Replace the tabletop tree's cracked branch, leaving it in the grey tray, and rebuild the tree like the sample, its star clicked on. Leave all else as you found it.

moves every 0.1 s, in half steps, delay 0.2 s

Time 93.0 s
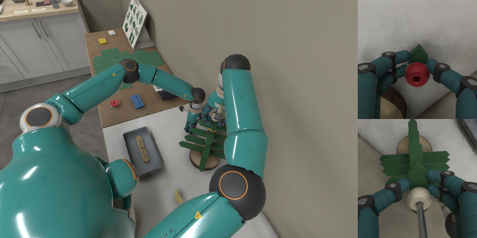C551 R535626351496600503405495531020t500482644i512519646m488519645e526579276 L521692392498600497554503584020t500520645i512482646m488482646e453606396

Lt500488496m500509497
hold
Rt500513495i500489496m500489496 L500498500i500510497
Rt500504499i500496499m500496499 L501480498500498500500e501482496
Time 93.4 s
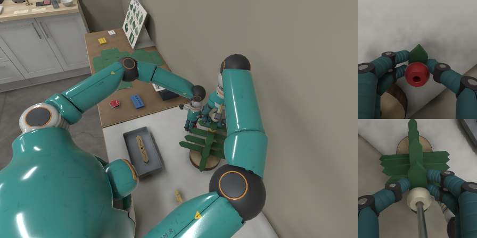C551 R535626351496600503405495531020t500482644i512519646m488519645e526579276 L521690392498600497554503584021t500520645i512482646m488482646e452605396

Rt500499500i500501500m500501500 L501458496500496500500
Rt500498500i500502500m500502500 L501440496500496500500
Rt500497500i500503500m500503500 L502434494499496502500
Rt500496500i500504500m500504500 L505430497500494500500
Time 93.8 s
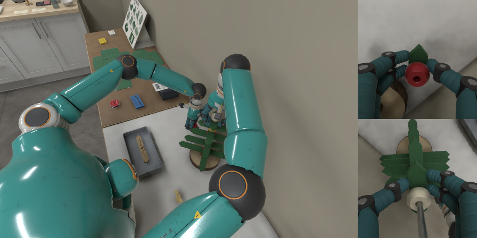C551 R535626351496600503405495531022t500480644i512520646m488520646e526579276 L521685392499600497552503585021t500520645i512482646m488482646e452601396

R500500497t500491500i500509500m500509500 L504430495502494501500t500489496i500509497
R495494483t500491501m500508501 L503428492500496503500m500508497
R489488466501498498500t500498501i500501501m500501501 L505426491500496500500
R479494445504490498500 L506428489500494500500
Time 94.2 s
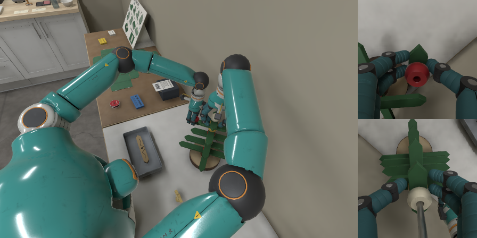C551 R535626351496600503405495531032t500475644i512524646m488525646e526579276 L522670391498600497549503587021t500520645i512482646m488482646e451593395

R469512432506484499500 L504428488499494502500
R463536428508476499500t500501500i500499500 L506428487500494500500
R460552428511470499500e535514410 L507428485500494500500
R456564433511468499500e530522419 L506430482
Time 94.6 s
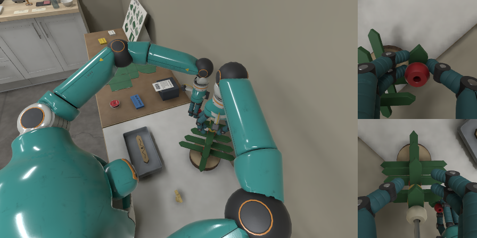C551 R530626340497600505403496524036t500473645i512526647m488526647e533577262 L523654389498600497545503589021t500520645i512482646m488482646e450585393

R457572438510466500500e526532431 L506428482502496501500
R459580445512466501500e523540439 L508430481502494501500
R462582452512468501500e518542445 L509426476500494500500
R462588455510468503500e516546454 L509428472499494502500
